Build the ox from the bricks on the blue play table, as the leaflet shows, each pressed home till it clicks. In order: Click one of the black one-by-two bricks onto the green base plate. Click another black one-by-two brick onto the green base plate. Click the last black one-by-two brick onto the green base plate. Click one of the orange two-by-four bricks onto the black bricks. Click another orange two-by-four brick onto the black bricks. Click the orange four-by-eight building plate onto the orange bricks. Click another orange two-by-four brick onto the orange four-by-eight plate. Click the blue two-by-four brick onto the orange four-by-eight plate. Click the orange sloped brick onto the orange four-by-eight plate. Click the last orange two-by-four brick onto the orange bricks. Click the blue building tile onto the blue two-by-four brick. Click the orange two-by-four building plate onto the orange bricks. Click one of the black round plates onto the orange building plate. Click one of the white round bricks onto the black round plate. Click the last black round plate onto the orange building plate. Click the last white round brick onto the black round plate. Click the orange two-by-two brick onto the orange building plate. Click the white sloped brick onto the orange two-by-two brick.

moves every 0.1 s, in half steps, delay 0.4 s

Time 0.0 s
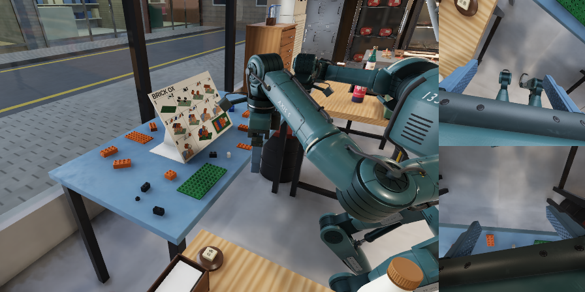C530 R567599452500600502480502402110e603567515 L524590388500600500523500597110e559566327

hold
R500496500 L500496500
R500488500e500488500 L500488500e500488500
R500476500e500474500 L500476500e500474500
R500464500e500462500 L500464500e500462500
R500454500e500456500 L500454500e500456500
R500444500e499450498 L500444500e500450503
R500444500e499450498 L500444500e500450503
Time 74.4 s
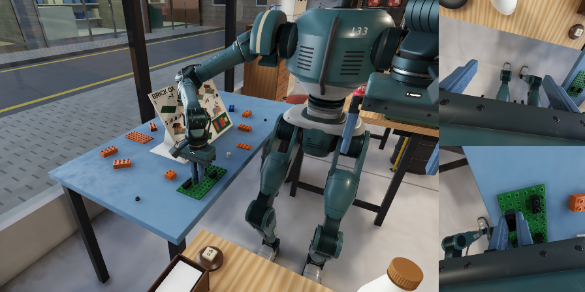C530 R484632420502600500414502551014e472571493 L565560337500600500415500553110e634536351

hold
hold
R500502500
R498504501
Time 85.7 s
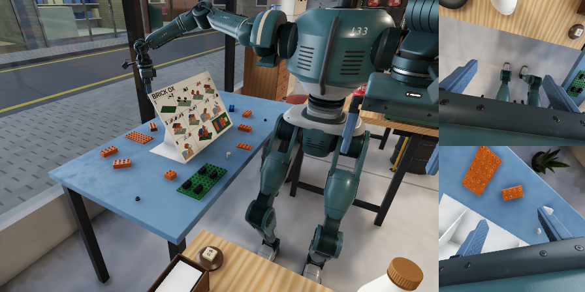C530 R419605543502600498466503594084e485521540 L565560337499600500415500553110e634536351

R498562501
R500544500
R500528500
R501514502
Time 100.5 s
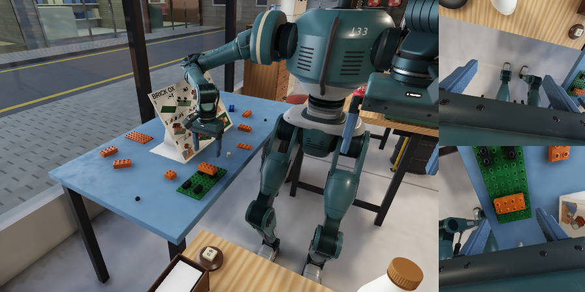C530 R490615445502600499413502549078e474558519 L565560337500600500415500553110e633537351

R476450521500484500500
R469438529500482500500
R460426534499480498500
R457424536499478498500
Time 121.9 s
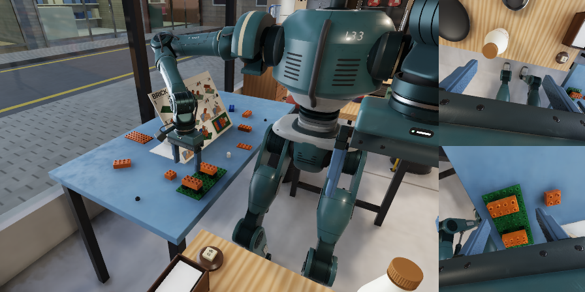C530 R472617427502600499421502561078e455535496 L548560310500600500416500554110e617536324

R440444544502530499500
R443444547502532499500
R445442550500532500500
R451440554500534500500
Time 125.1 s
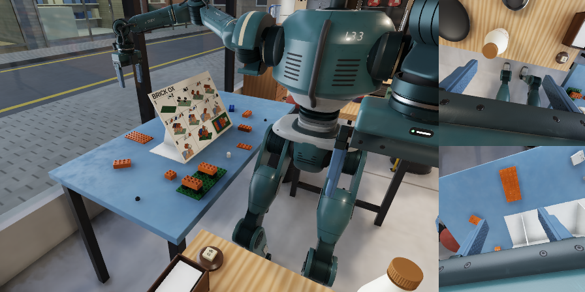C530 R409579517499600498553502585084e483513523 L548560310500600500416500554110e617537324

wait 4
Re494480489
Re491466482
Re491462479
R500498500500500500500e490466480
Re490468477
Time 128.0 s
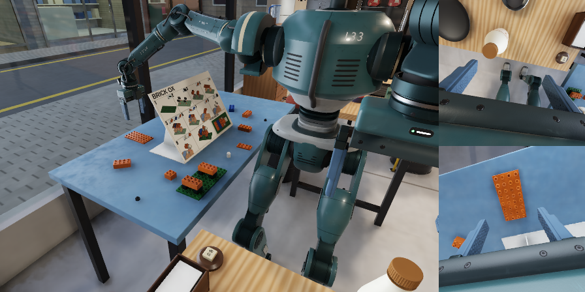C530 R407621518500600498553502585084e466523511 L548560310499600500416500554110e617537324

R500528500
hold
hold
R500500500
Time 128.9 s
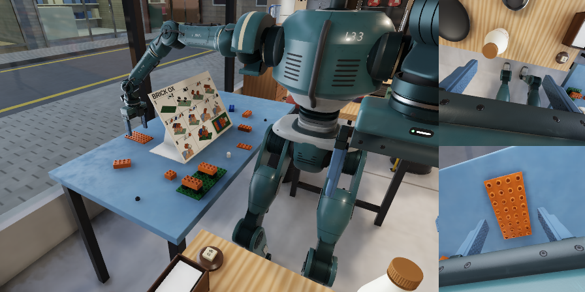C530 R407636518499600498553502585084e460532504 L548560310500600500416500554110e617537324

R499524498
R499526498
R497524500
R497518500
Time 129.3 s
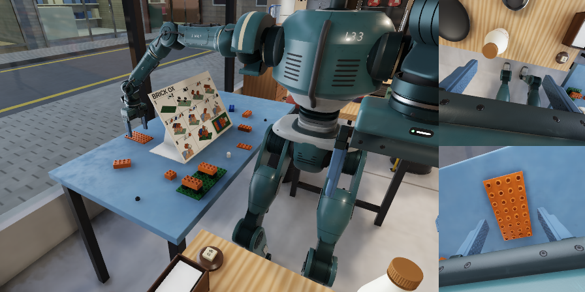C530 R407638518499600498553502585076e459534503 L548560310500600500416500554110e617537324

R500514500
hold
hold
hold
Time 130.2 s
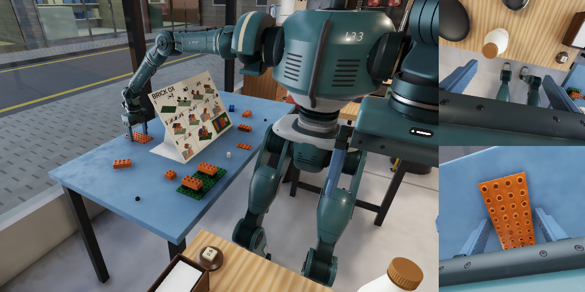C530 R407644518499600498553502585076e456539498 L548560310500600500416500554110e617537324

R500502500
R500502500500500500460
R500502500500500500460
R500502500500500500460
R500502500500500500460
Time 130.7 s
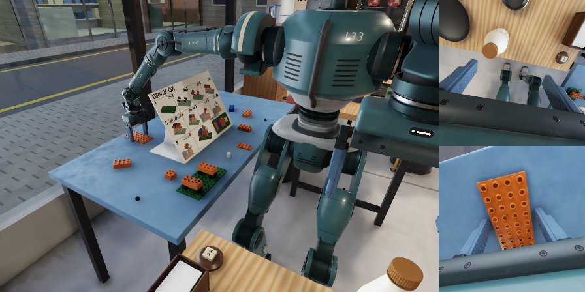C530 R407644518499600498552502585076e456539498 L548560310500600500416500554110e617537324

R500502500500500500490
R500502500500500500490
R500502500500500500490
hold
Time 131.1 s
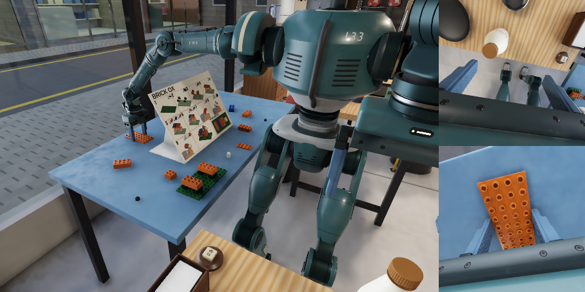C530 R407644518499600498552502585063e456539498 L548560310500600500416500554110e617537324

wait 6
R500488500
R500470500
R501442502
R502422503
R501410502
R500406500e532438531
R499406496
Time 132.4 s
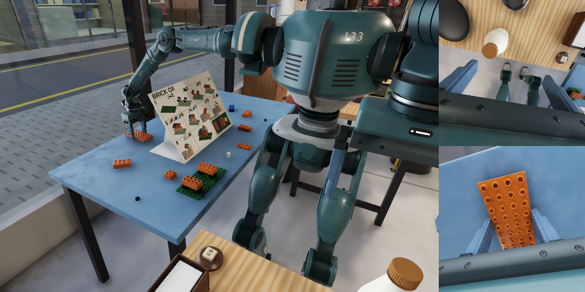C530 R407638518499600498552502585063e459534503 L548560310500600500416500554110e617537324

R498406491
R496406485
R492408481
R491408479
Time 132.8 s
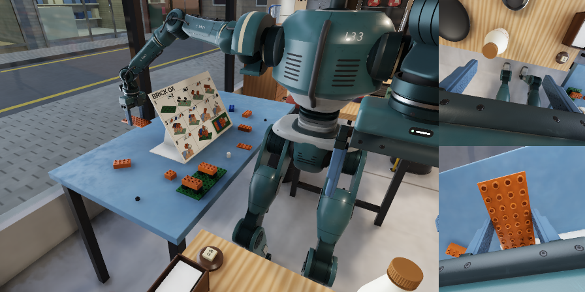C530 R407619518499600498552502585063e466521511 L548560310500600500416500554110e617537324

R491406479
R490404477e518468504
R489406476
R495412468499494498500
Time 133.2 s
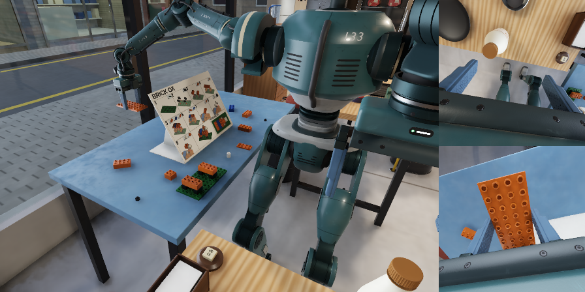C530 R406601515499600498552502585063e471513513 L548560310500600500416500553110e617537324

R506424455499488498500
R519450437500478500500
R532478424500468500500
R539496416500464500500
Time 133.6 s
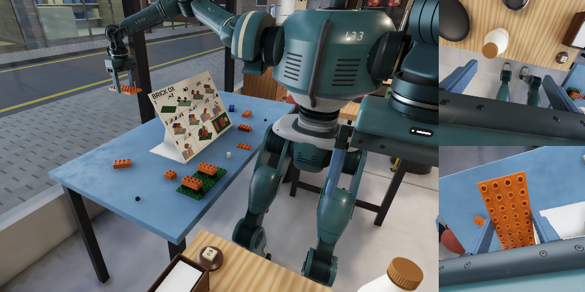C530 R404579509500600498551502586063e475503513 L548560310500600500416500554110e617536324

R540500415499462498500
R540502415499462498500
R539500414497462500500e503498500
R539500411498464501500
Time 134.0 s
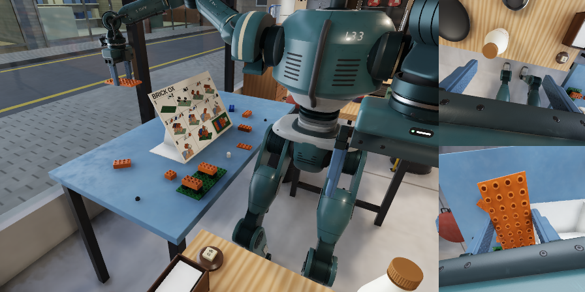C530 R409572496500600499535501594063e478498512 L548560310500600500416500554110e617537324

R541500412500464500500
R540500415499464498500
R543504418499462498500
R545518427500462500500
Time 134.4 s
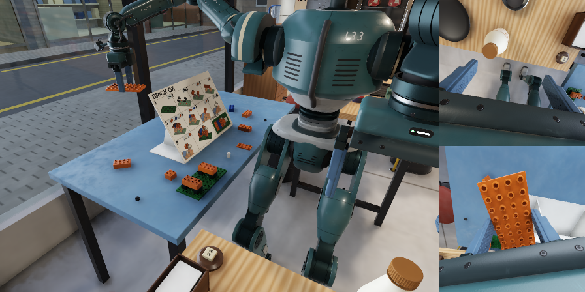C530 R419572476500600498505502600063e480495511 L548560310500600500416500554110e617537324

R549536436500464500500
R552552447499464498500
R555560457497464500500
R556564461499466498500
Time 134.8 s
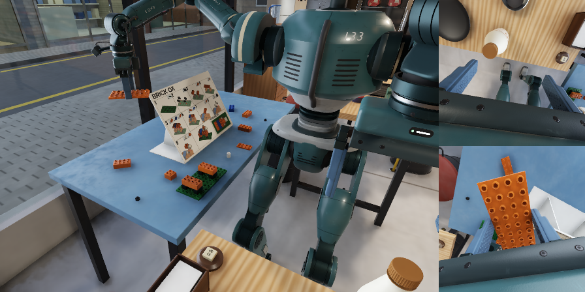C530 R428574459501600499477501597063e477496509 L548560310500600500416500554110e617537324

R558566460500466500500
R556568461500466500500e466538486
R557568463500466500500
R556566464500466500500
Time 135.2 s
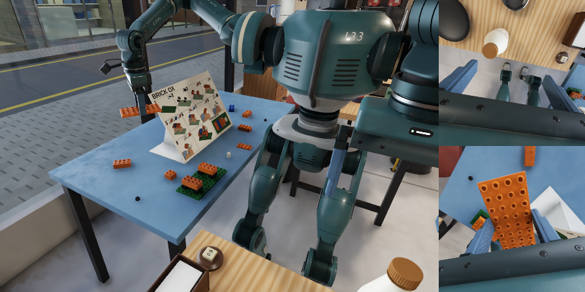C530 R438584450501600498456502590063e473499508 L548560310500600500416500554110e617537324

R559564464500468500500
R565562470499472498500
R572560475499476498500
R578556482498482501500
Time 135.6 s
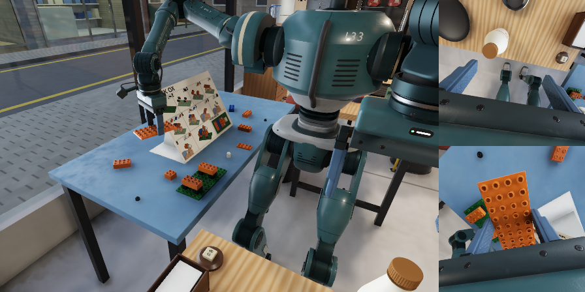C530 R450598442502600499435502576063e466506504 L548560310500600500416500553110e617537324

R581552487498484501500
R583550489500486500500
R579550487500486500500
R564552491500490500500
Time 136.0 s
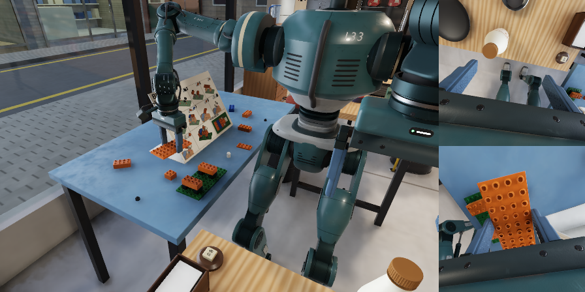C530 R466613436502600499421502561063e458522499 L548560310500600500416500554110e617537324

R545550496500492500500
R526540500
R512528503
R505514503
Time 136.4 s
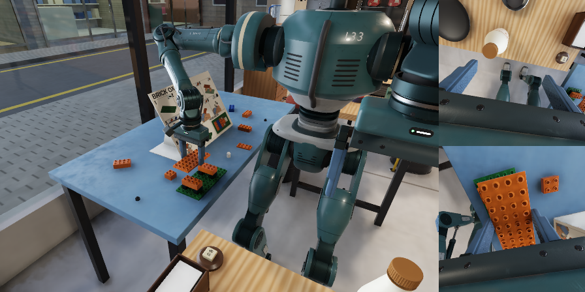C530 R481624433502600499415502553063e455539496 L548560310500600500416500554110e617537324

hold
hold
hold
R496502498
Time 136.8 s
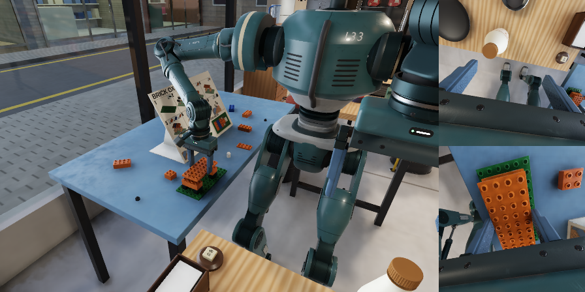C530 R485630434502600499414502551063e455546495 L548560310500600500416500554110e617537324

R493504495
R495506494
R498506497
R500504500
R501504502
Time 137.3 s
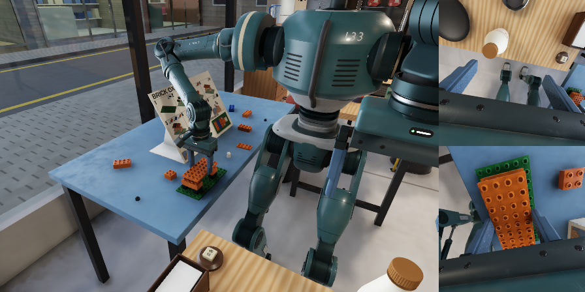C530 R485630433502600499414502551063e455546495 L548560310500600500416500554110e617537324

hold
R500504500
hold
hold
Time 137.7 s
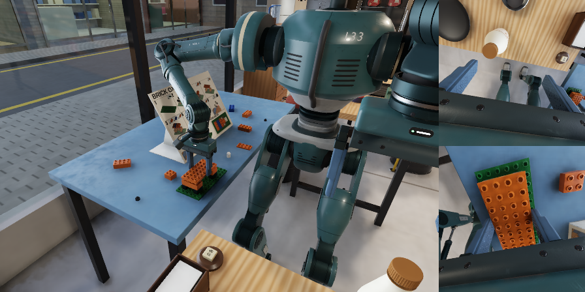C530 R484631433502600499414502551063e455547494 L548560310500600500416500554110e617537324

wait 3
R499502498
hold
R500504500
R500506500
R500510500
R500512500
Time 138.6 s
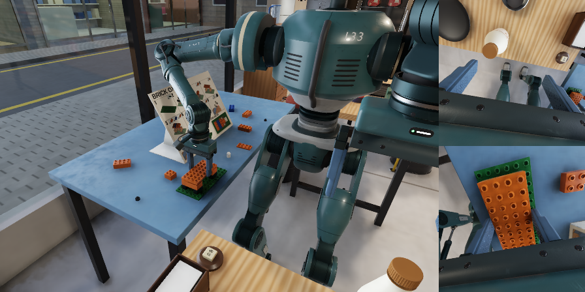C530 R484632433502600499414502551063e455548494 L548560310499600500416500554110e617537324

R500514500
R500516500
R500518500
R500520500
R500522500
R500524500
hold
hold
R500526500
R500530500
R500532500
R500534500
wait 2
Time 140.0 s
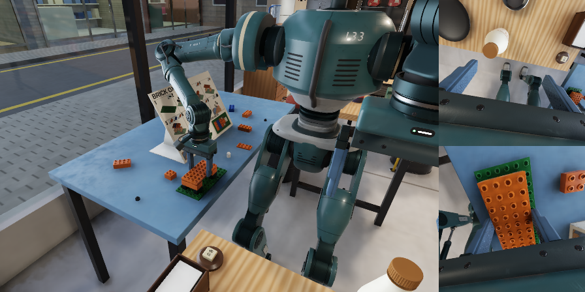C530 R484632433501600499414501551063e455548494 L548560310499600500416500554110e617537324

hold
R500522500
R500518500
R501514502
R501508502
R501504502
R501502502500500497514
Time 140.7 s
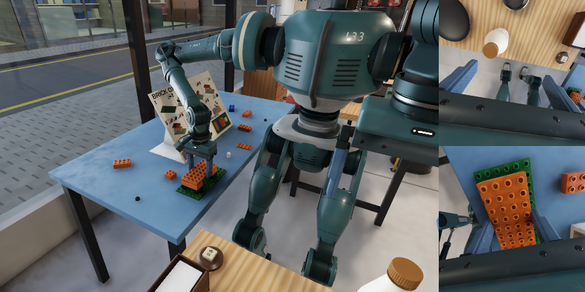C530 R484633433501600499414501551063e456549494 L548560310499600500416500553110e617537324

R500500500500500497509
hold
R502500499
hold
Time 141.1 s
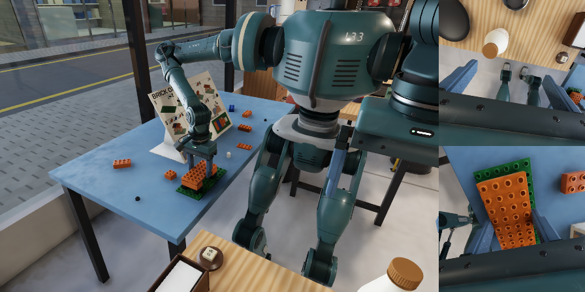C530 R484633433501600499414501551063e456549494 L548560310500600500416500553110e617537324

R500494500
R500488500
R500482500
R500482500
R500486500
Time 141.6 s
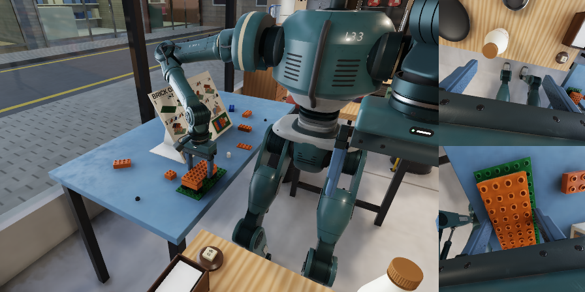C530 R484633433502600499414502551072e456548494 L548560310500600500416500554110e617537324

R500490500
hold
hold
R500500500
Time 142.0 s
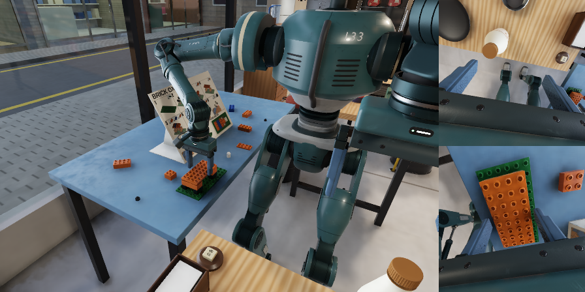C530 R484629433502600499414502551072e455546494 L548560310500600500416500554110e617537324

R500500500500500500464
hold
hold
hold
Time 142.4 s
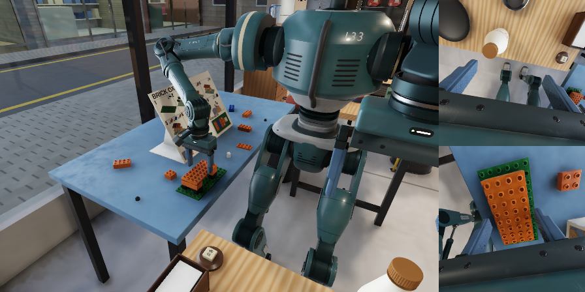C530 R484628433502600499414502551072e455545495 L548560310500600500416500554110e617537324

hold
hold
hold
hold
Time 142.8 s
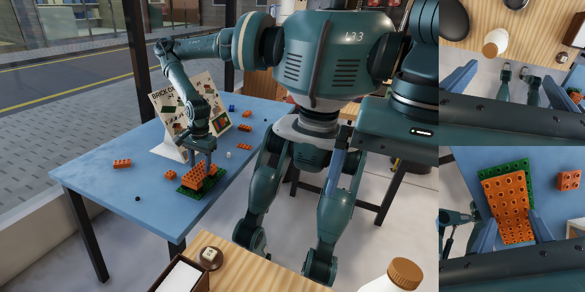C530 R484628433502600499414502551048e455545495 L548560310500600500416500554110e617537324

R500504500
R500506500
R500508500
R500508500
R502510499
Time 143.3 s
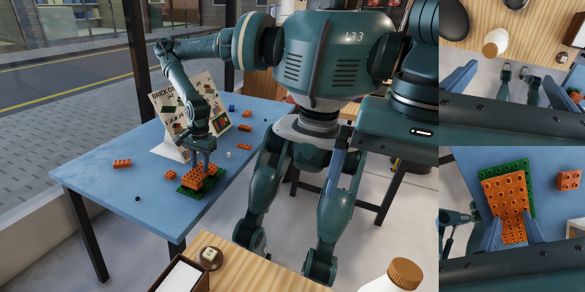C530 R484629433502600499414502551036e455545495 L548560310500600500416500554110e617537324

R502512499
R502516499
R500522500
R500526500
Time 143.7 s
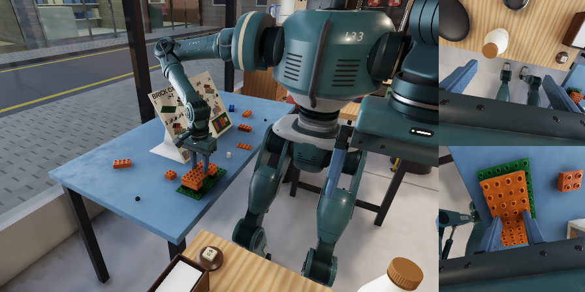C530 R484630433502600499414502551036e455546494 L548560310499600500416500554110e617537324

R500532500
R500536500
R500538500
R500538500
R501540502
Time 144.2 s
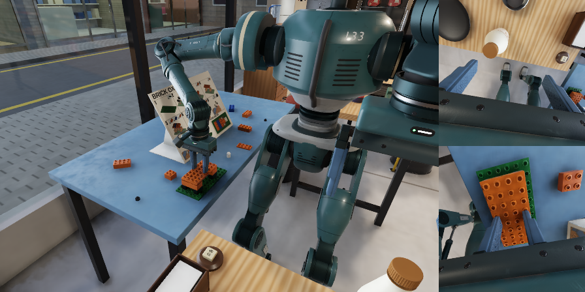C530 R484630433502600499414502551036e455546494 L548560310499600500416500554110e617537324

hold
hold
R501542502
R501544502
R500546500
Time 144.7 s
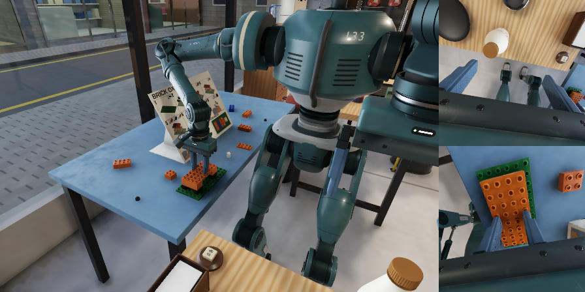C530 R484630433501600499414502551036e455547494 L549560310499600500416499554110e617537324

R497502500 L494502499
hold
hold
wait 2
R493494498500500500505
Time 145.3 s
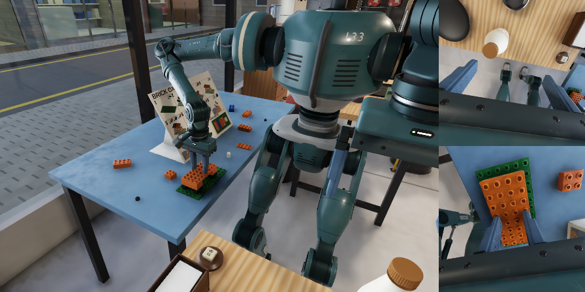C530 R484630433502600500414502551036e455546494 L548560310500600500416500554110e617537324

R488486497500500500504
R483480495
R486482495
R490490497
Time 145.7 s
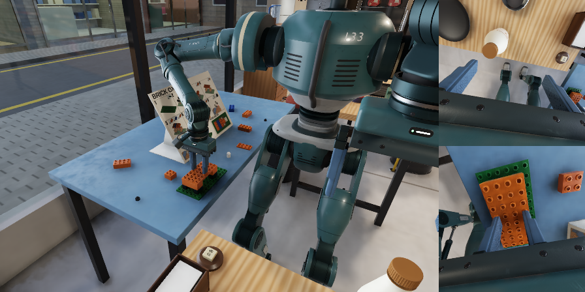C530 R484630433502600499414502551036e455546494 L548560310499600500416500554110e617537324

hold
hold
hold
hold
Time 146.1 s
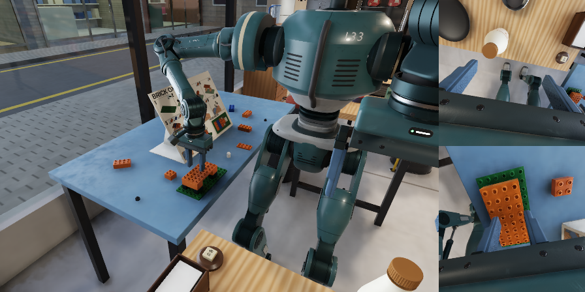C530 R481626432502600499414502551040e455543495 L548560310500600500416500554110e617537324

hold
R501502502
hold
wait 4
Re496494495
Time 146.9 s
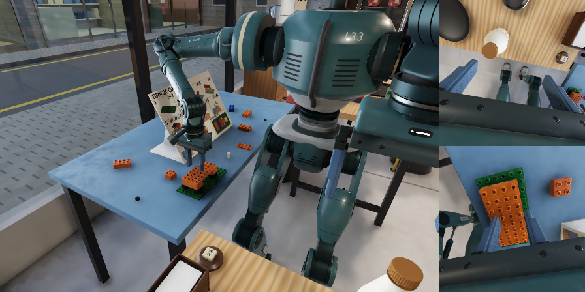C530 R481627432502600499414502551040e455543495 L548560310500600500416500554110e617537324

hold
hold
Re496492495
hold
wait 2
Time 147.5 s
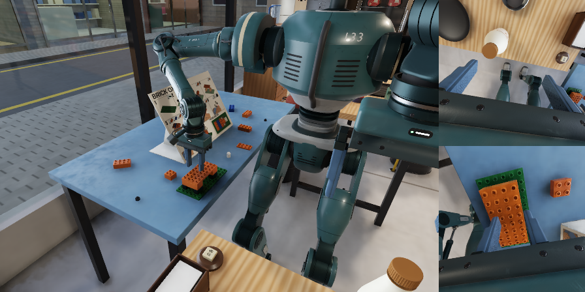C530 R481627432502600499414502551040e454542494 L548560310500600500416500553110e617537324

Re496498495
hold
Re495494494
hold
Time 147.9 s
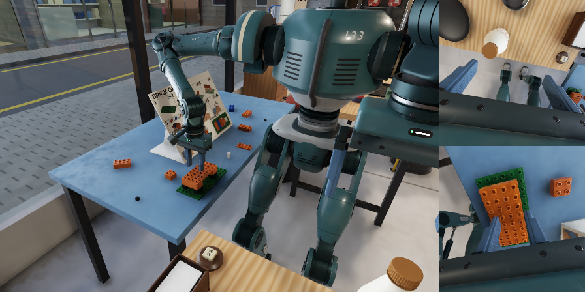C530 R481627432502600499414502551040e454541494 L548560310500600500416500554110e617537324

Re495494494
hold
Re496494495
hold
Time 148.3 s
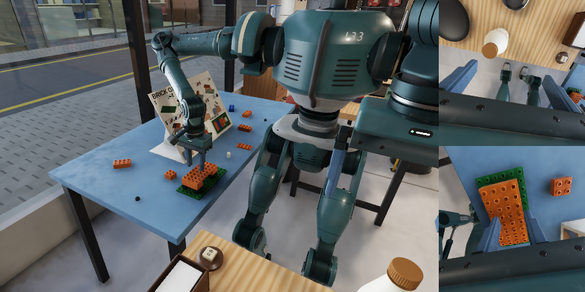C530 R481627432502600499414502551040e454540493 L548560310499600500416500554110e617537324

Re496496495
Re496496495
Re495494494
hold
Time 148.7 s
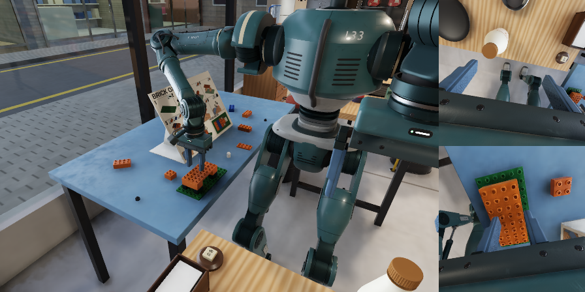C530 R481627432502600499414502551040e453539492 L548560310499600500416500554110e617536324

Re496492495 Le499500498
hold
hold
hold
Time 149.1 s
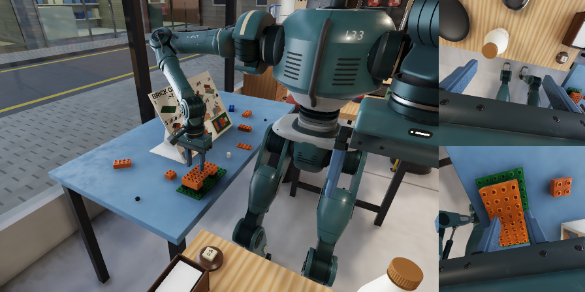C530 R481627432502600499414502551040e453538491 L548560310500600500416500553110e617536324

hold
R486496501500496500504
R470492503500492500512
R449488507500488500500
R433484509500482500510
